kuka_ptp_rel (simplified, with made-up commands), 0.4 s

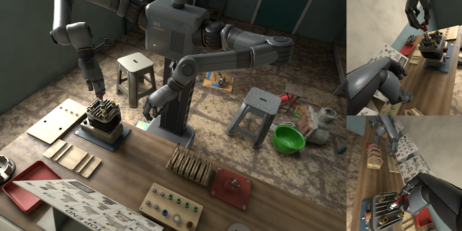R joints 103 79 -103 106 -63 39 166, 534 -106 269, 0 0 -100, 64 77 0, 10, tips 17 33 123, 25 60 125, 6 60 124, -14 43 56. L joints 75 90 -76 138 72 -47 40, 505 144 243, 0 0 -100, -83 56 0, 47, tips 17 -15 124, 26 -78 125, 6 -78 125, -13 -40 66. Torso joints 686. Base. Camera 1014 400 832, -65 -24 -72, -43 90 9

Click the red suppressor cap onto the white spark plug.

R: PTP_REL {A1 -0.69, A2 -0.48, A3 -0.50, A4 0.43, A5 -1.05, A6 -1.33, A7 0.67}
R: GRIP(0.0)
L: PTP_REL {A1 -0.02, A2 0.12, A3 0.01, A4 0.06, A5 0.03, A6 0.06, A7 -0.04}
L: GRIP(47.4)
